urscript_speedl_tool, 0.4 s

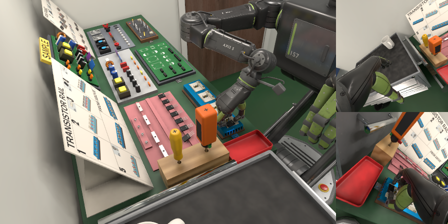R 145 599 571, 0 100 0, -93 0 -38, 15, tips 17 27 105, 17 68 108, 6 45 64, -10 42 57, -22 42 52. L 244 307 293, 0 100 0, 87 0 49, 96, tips 15 12 123, 21 -106 124, 4 -106 125, -13 -107 122, -28 -104 102. Base. Camera 1431, -7 68 73, 100 10 0

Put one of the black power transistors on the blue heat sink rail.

speedl(in_tool([0.000, -0.001, -0.007, 0.00, 0.00, 0.00]), a=5) # right
rq_move(200) # right
set_thumb([-0.003, -0.007, 0.001]) # right
set_index([0.000, 0.000, 0.000]) # right
set_middle([0.000, 0.000, 0.000]) # right
set_ring([0.000, 0.000, 0.000]) # right
set_little([0.000, 0.000, 0.000]) # right
speedl(in_tool([0.000, 0.000, 0.000, 0.00, 0.00, 0.00]), a=5) # left
rq_move(0) # left
set_thumb([0.000, 0.000, 0.000]) # left
set_index([0.000, 0.000, 0.000]) # left
set_middle([0.000, 0.000, 0.000]) # left
set_ring([0.000, 0.000, 0.000]) # left
set_little([0.000, 0.000, 0.000]) # left
set_base([0.000, 0.000, 0.000])
